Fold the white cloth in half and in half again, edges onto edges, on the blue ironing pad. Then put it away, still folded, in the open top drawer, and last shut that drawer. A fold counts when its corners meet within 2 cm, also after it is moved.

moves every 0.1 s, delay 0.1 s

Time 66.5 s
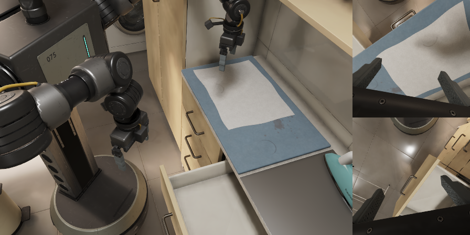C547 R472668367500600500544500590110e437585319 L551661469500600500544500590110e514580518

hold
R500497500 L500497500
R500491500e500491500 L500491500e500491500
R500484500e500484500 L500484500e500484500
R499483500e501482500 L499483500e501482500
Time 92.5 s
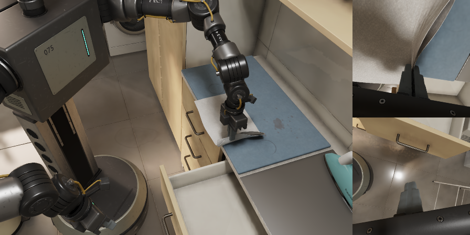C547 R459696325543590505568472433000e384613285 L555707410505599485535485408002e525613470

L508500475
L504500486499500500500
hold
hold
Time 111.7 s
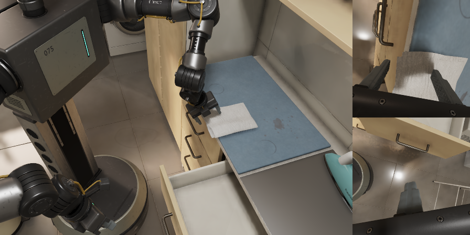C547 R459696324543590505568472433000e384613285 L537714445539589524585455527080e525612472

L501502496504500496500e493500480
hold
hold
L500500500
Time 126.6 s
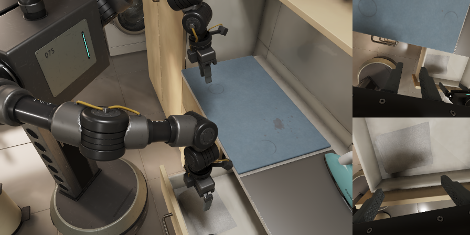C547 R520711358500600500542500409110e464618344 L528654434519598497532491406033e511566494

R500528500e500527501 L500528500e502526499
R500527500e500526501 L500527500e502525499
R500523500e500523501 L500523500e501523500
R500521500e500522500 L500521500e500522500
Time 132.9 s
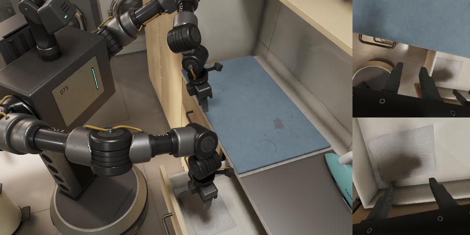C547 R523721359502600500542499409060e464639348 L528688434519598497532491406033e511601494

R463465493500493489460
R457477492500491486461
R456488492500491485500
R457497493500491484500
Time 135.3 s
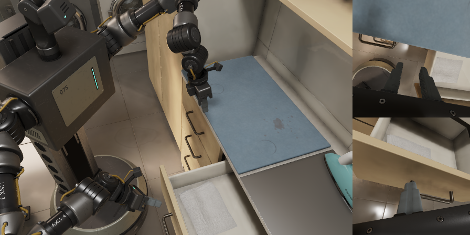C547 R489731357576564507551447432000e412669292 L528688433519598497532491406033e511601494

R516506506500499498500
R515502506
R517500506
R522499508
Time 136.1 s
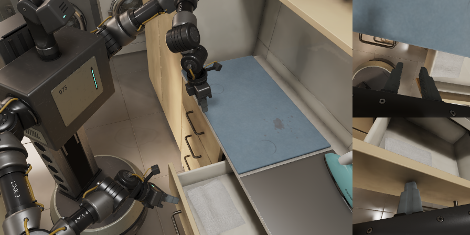C547 R506734363578563507550446432000e422675298 L527688433519598498532491406033e511601494

R549500517
R548500516
R547500516
R547500516
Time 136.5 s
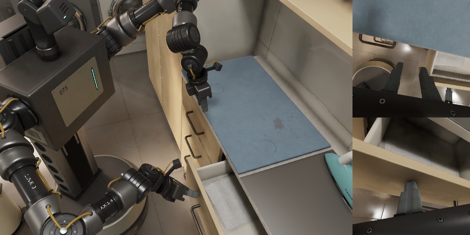C547 R523734369578563507550446432000e436674307 L528688433519598498532491406033e511601494

R547500516
R546500516
R542500514
R537500513
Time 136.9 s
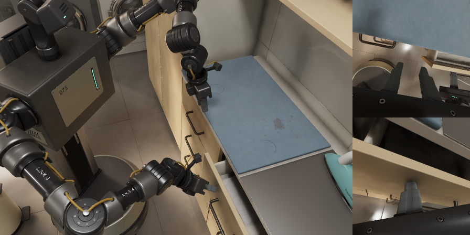C547 R540734375578563507550446432000e447675318 L528688433519598498532491406033e511601494

R531500511
R525500509
R519500507
R515500505
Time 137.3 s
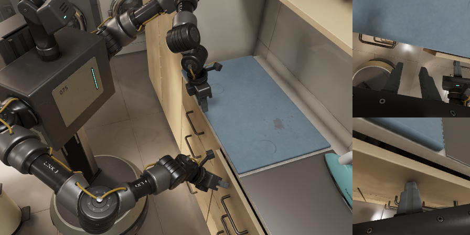C547 R550734378578563507550446432000e453675327 L528688433519598498532491406033e511601494

R512500504
R511500504
R510500504
R509500503
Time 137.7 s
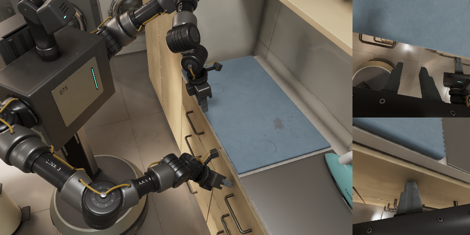C547 R553734379578563507550446432000e455675330 L528688433519598498532491406033e511601494

R508500503
R508500503
R508500503
R508500503
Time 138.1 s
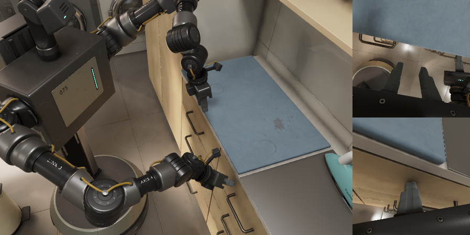C547 R555734380578563507550446432000e456675331 L528688433519598498532491406033e511601494

R507500503
hold
hold
R498497499
R487494496501500500540
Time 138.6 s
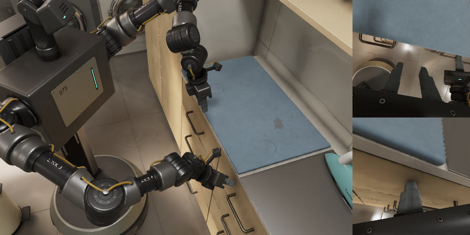C547 R555734380578563507550446432000e456675332 L527688433519598498532491405033e511601494

R474490491500500500540
R465485488500500500540
R462478487500500499540
R463474487500500500540
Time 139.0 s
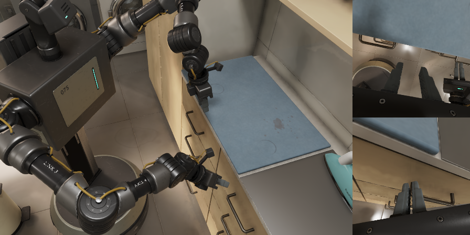C547 R549731378578563507550446432006e452673324 L528688434519598497532491406033e511601494

R469475489500500500540
R476477492500500500535
R482483495
R487488496
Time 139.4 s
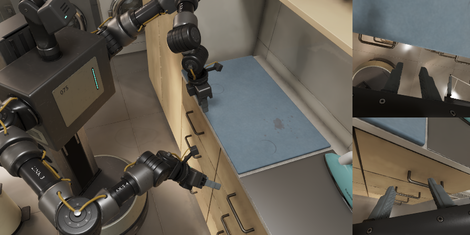C547 R535722373578562507549446432063e445667314 L528688433519598497532491405033e511601494

R493494497
hold
hold
hold
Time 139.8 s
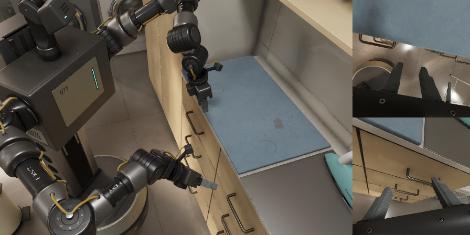C547 R531717371578562507549446432077e443665312 L528688433519598498532491406033e511601494

hold
hold
hold
hold
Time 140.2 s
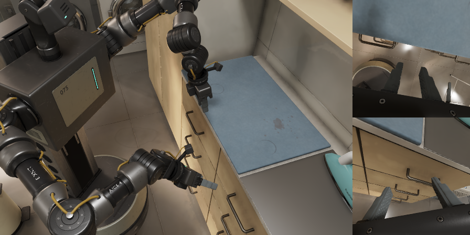C547 R531717371578562507549446432077e443665312 L528688433519598497532491406033e511601494

hold
hold
hold
hold
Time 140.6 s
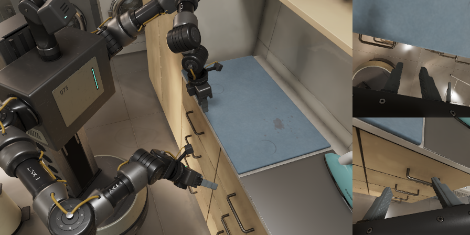C547 R531717371578562507549446432077e443665312 L528688433519598497532491406033e511601494

done
